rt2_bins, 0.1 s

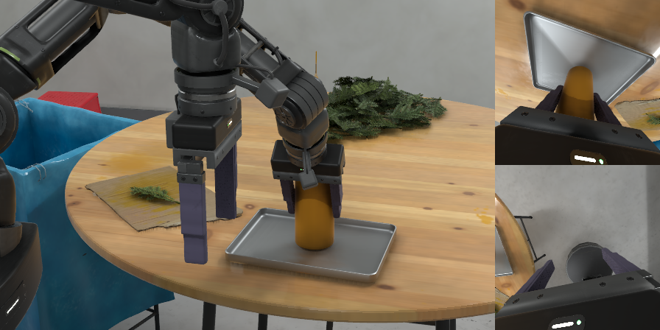R 460 47 993, 0 0 -100, 0 -100 0, 110. L 501 504 827, 1 50 -87, -100 1 0, 66. Camera 719 -776 1402, -24 90 -36, 97 25 -2

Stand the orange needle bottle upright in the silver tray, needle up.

0 128 128 128 128 128 128 0 128 128 128 129 128 128 31
